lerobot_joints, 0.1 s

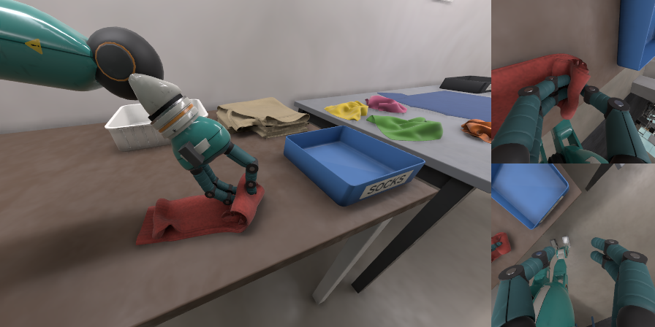R joints 114 86 -95 108 -68 86 -37, 415 -316 281, 0 1 -100, -20 -98 -1, 55, tips 0 -37 145, 12 35 147, -12 35 147. L joints 67 56 -75 110 -96 44 -20, 408 46 47, 6 -56 -83, 9 -82 56, 8, tips 0 14 145, 12 -12 147, -12 -12 147. Torso joints 484. Base. Head 8 35. Camera 195 12 258, 81 11 -57, 14 -99 0
{"right_j1.pos": 113.5, "right_j2.pos": 86.3, "right_j3.pos": -95.2, "right_j4.pos": 108.0, "right_j5.pos": -68.3, "right_j6.pos": 86.0, "right_j7.pos": -36.7, "right_grip.pos": 43, "right_thumb_x.pos": 0.0, "right_thumb_y.pos": -36.9, "right_thumb_z.pos": 145.5, "right_index_x.pos": 11.5, "right_index_y.pos": 35.1, "right_index_z.pos": 147.0, "right_middle_x.pos": -11.5, "right_middle_y.pos": 35.0, "right_middle_z.pos": 147.1, "left_j1.pos": 67.3, "left_j2.pos": 55.6, "left_j3.pos": -75.5, "left_j4.pos": 110.2, "left_j5.pos": -96.2, "left_j6.pos": 44.4, "left_j7.pos": -19.5, "left_grip.pos": 7, "left_thumb_x.pos": 0.0, "left_thumb_y.pos": 13.5, "left_thumb_z.pos": 145.3, "left_index_x.pos": 11.5, "left_index_y.pos": -12.1, "left_index_z.pos": 146.7, "left_middle_x.pos": -11.5, "left_middle_y.pos": -12.0, "left_middle_z.pos": 146.6, "t1.pos": 484.4, "forward.pos": 0.0, "left.pos": 0.0, "turn_left.pos": 0.0, "pan.pos": 8.0, "tilt.pos": 35.0}

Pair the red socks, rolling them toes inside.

{"right_j1.pos": 113.5, "right_j2.pos": 86.3, "right_j3.pos": -95.2, "right_j4.pos": 108.0, "right_j5.pos": -68.3, "right_j6.pos": 86.0, "right_j7.pos": -36.7, "right_grip.pos": 44, "right_thumb_x.pos": 0.0, "right_thumb_y.pos": -36.8, "right_thumb_z.pos": 145.5, "right_index_x.pos": 11.5, "right_index_y.pos": 35.2, "right_index_z.pos": 147.0, "right_middle_x.pos": -11.5, "right_middle_y.pos": 34.8, "right_middle_z.pos": 147.2, "left_j1.pos": 66.8, "left_j2.pos": 56.0, "left_j3.pos": -75.4, "left_j4.pos": 110.8, "left_j5.pos": -96.7, "left_j6.pos": 43.8, "left_j7.pos": -18.9, "left_grip.pos": 5, "left_thumb_x.pos": 0.0, "left_thumb_y.pos": 11.5, "left_thumb_z.pos": 145.3, "left_index_x.pos": 11.5, "left_index_y.pos": -11.4, "left_index_z.pos": 146.7, "left_middle_x.pos": -11.5, "left_middle_y.pos": -10.7, "left_middle_z.pos": 146.0, "t1.pos": 484.4, "forward.pos": 0.0, "left.pos": 0.0, "turn_left.pos": 0.0, "pan.pos": 7.9, "tilt.pos": 35.0}
